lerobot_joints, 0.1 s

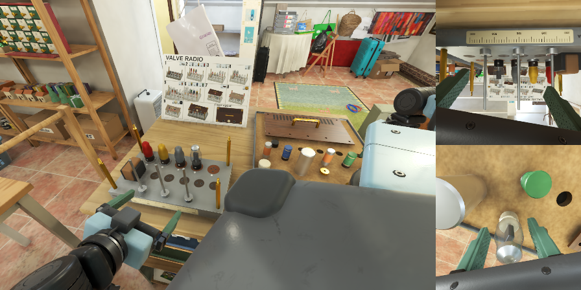R joints 109 145 -97 97 95 -79 69, -13 -713 903, 0 0 -100, 89 -45 0, 56. L joints 108 14 -99 117 -156 40 -129, 411 -170 955, 33 -83 -45, 94 26 20, 110. Torso joints 407. Base. Head -55 40. Camera 162 -70 1323, 44 -63 -64, -82 -57 0
{"right_j1.pos": 108.9, "right_j2.pos": 144.9, "right_j3.pos": -96.5, "right_j4.pos": 97.3, "right_j5.pos": 94.9, "right_j6.pos": -78.6, "right_j7.pos": 68.6, "right_grip.pos": 51, "left_j1.pos": 108.0, "left_j2.pos": 14.4, "left_j3.pos": -98.7, "left_j4.pos": 117.2, "left_j5.pos": -156.2, "left_j6.pos": 39.9, "left_j7.pos": -128.8, "left_grip.pos": 100, "t1.pos": 407.4, "forward.pos": 0.0, "left.pos": 0.0, "turn_left.pos": 0.0, "pan.pos": -55.0, "tilt.pos": 39.9}

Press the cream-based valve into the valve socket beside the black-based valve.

{"right_j1.pos": 108.8, "right_j2.pos": 144.9, "right_j3.pos": -96.4, "right_j4.pos": 97.4, "right_j5.pos": 94.8, "right_j6.pos": -78.6, "right_j7.pos": 68.6, "right_grip.pos": 51, "left_j1.pos": 108.0, "left_j2.pos": 14.4, "left_j3.pos": -98.7, "left_j4.pos": 117.2, "left_j5.pos": -156.3, "left_j6.pos": 39.9, "left_j7.pos": -128.8, "left_grip.pos": 100, "t1.pos": 407.4, "forward.pos": 0.1, "left.pos": 0.1, "turn_left.pos": 0.0, "pan.pos": -54.9, "tilt.pos": 39.9}
